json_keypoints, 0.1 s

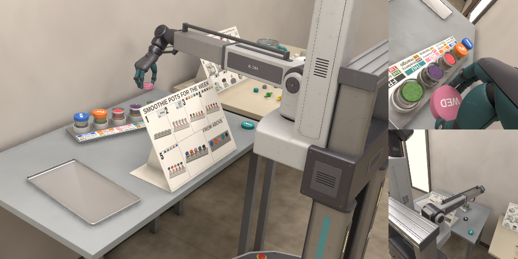R 785 -11 142, 0 0 -100, 13 99 0, 51, tips 16 13 122, 23 80 123, 6 79 123, -8 29 65, -17 31 56. Base. Camera -546 1528 914, 51 -74 -44, -80 -59 6
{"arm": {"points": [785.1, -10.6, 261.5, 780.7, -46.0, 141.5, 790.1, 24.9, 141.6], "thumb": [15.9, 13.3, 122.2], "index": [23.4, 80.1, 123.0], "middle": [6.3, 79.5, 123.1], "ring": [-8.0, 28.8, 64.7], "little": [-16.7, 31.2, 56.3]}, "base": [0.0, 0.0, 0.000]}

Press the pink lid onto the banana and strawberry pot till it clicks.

{"arm": {"points": [785.3, 29.0, 260.4, 783.9, 0.6, 140.4, 787.5, 57.3, 140.5], "thumb": [16.7, 34.4, 117.2], "index": [22.0, 66.9, 122.0], "middle": [6.2, 67.1, 120.1], "ring": [-8.2, 29.1, 63.2], "little": [-16.3, 31.1, 57.1]}, "base": [0.0, -0.2, 0.000]}
